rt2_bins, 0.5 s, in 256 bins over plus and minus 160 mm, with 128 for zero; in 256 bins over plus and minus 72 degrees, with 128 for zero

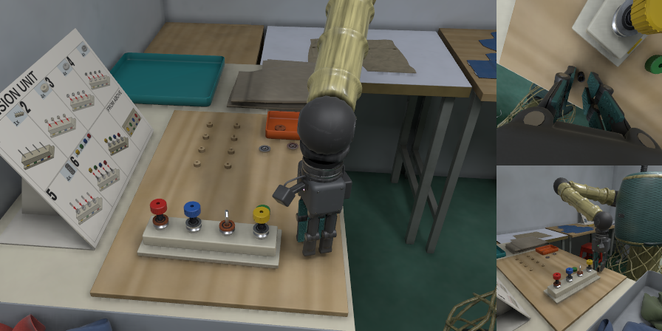R 536 254 840, 0 0 -100, 62 -78 0, 24. Base. Camera 374 843 1426, 36 -73 -58, -90 -44 0

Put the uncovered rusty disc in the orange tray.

0 145 135 181 128 128 128 164 128 128 128
